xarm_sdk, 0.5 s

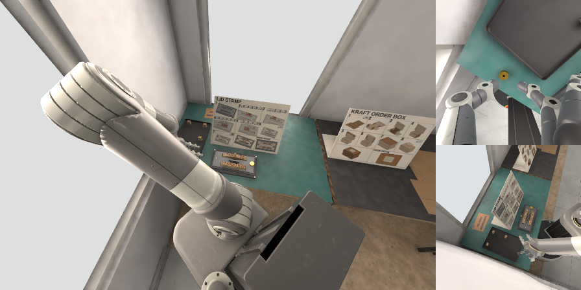R 468 -39 70, -1 -1 -100, -33 -94 1, 36, tips 0 -31 175, 30 123 159, 0 28 178, -30 122 159. Base. Head -42 54. Camera -6 108 828, 43 -40 -81, -68 -74 0
arm.set_servo_cartesian([468.4, -39.3, 70.5, 179.4, 0.3, -19.4])
arm.set_gripper_position(203)
arm.move_thumb(0.0, -31.2, 175.4)
arm.move_index(30.3, 122.6, 158.9)
arm.move_middle(0.0, 28.4, 178.1)
arm.move_ring(-30.3, 122.3, 159.1)
base.move(0.0, 0.0, 0.0)
head.move(-42.5, 54.1)

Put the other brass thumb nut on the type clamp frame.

arm.set_servo_cartesian([472.6, -35.7, 56.7, 179.8, 0.1, -17.4])
arm.set_gripper_position(202)
arm.move_thumb(0.0, -31.1, 175.5)
arm.move_index(30.3, 126.0, 155.6)
arm.move_middle(0.0, 29.0, 178.0)
arm.move_ring(-30.3, 125.6, 155.9)
base.move(-0.1, 0.0, 0.0)
